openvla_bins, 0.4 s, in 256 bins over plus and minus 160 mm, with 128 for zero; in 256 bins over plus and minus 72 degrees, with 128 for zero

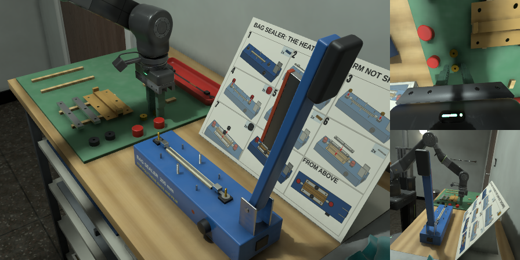R -99 -53 1061, -1 84 55, -59 -45 68, 29. Base. Camera 571, 1 -83 -55

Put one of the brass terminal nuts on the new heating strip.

128 128 128 129 128 128 0 128 128 128
